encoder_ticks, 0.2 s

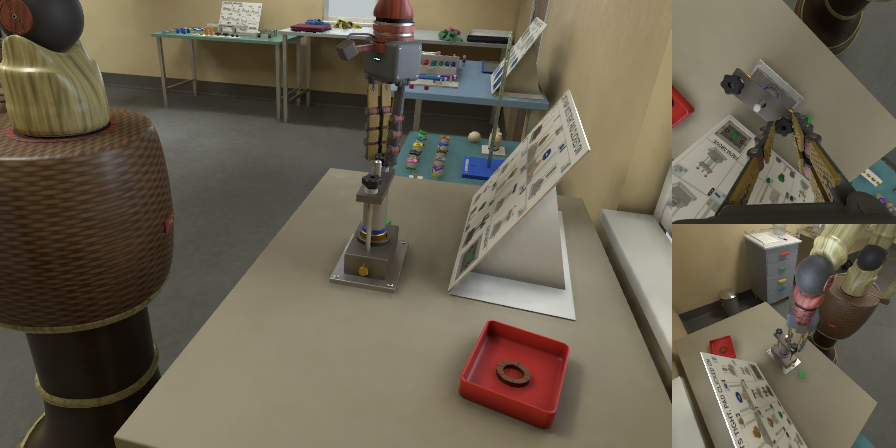R joints 9 15 31 87 0 46 -36, 608 -89 994, 0 0 -100, -45 89 0, 27. Torso joints 256. Base. Camera 495 -913 1263, 4 89 -44, 100 -3 3
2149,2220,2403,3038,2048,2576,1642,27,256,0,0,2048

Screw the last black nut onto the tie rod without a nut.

2150,2220,2403,3037,2048,2578,1994,17,256,0,0,2048
